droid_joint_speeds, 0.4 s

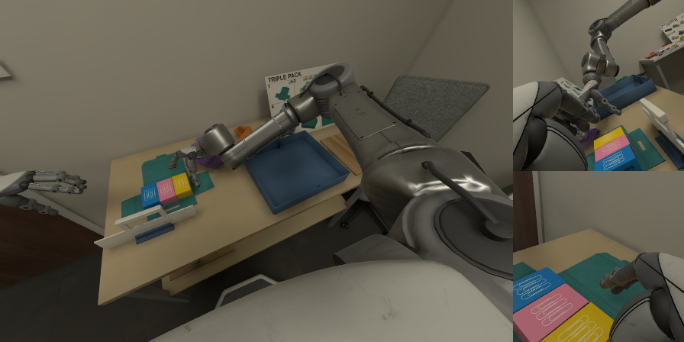R joints 82 40 -104 107 26 -24 107, 591 88 74, -20 41 -89, 86 51 4, 104, tips 8 -16 131, 26 121 132, 6 126 133, -11 47 60. L joints 32 71 -22 80 141 -88 -72, 547 401 151, -12 -50 -86, -10 86 -49, 104, tips 9 10 133, 25 -112 135, 6 -112 136, -11 -113 131. Torso joints 674. Base. Camera 127 -25 587, 59 -23 -78, -36 -93 0

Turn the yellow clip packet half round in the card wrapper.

[0.55, -0.18, -0.48, -0.10, 0.36, 0.38, -0.46, 0.00, 0.000, 0.000, 0.000, 0.000, 0.000, 0.000, 0.000, 0.000, 0.000, 0.000, 0.000, 0.000, 0.00, 0.00, 0.00, 0.00, 0.00, 0.00, 0.00, 0.00, 0.000, 0.000, 0.000, 0.000, 0.000, 0.000, 0.000, 0.000, 0.000, 0.000, 0.000, 0.000, 0.000, 0.000, 0.000, 0.000]
